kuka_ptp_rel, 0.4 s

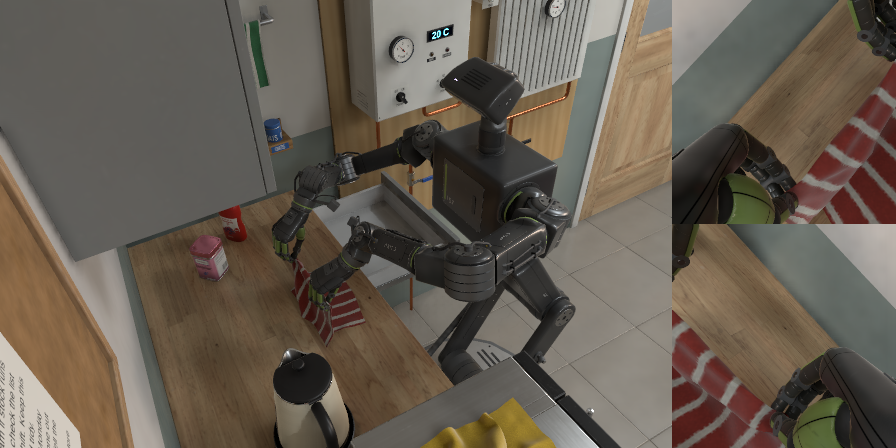R joints 51 43 -39 113 49 -84 30, 521 -187 1032, 6 2 -100, 95 30 6, 0, tips 17 46 121, 20 59 125, 4 56 124, -13 54 122, -28 55 109. L joints 107 23 -110 108 58 -60 82, 508 7 1032, 7 -2 -100, -96 27 -7, 0, tips 15 -44 122, 19 -57 125, 3 -56 125, -13 -51 122, -27 -53 109. Torso joints 467. Base. Camera 798 879 2002, -28 -73 -62, -90 43 -9

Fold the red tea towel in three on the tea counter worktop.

L: PTP_REL {A1 -0.05, A2 0.14, A3 -0.01, A4 -0.12, A5 0.02, A6 0.13, A7 -0.24}
L: GRIP(0.3)
